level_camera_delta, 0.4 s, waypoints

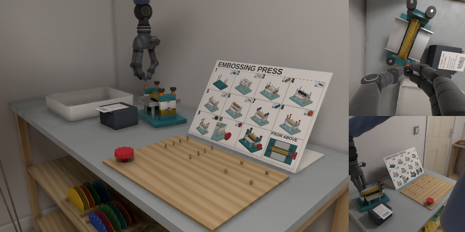R -124 206 1278, 2 100 -3, -69 -1 -73, 13, tips 0 -19 177, 15 18 178, -15 17 178. Base. Camera 389, 0 29 96, 100 0 0

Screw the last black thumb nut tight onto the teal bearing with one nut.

R502510499500500499487t500507498i500495498m500496498 B500500500
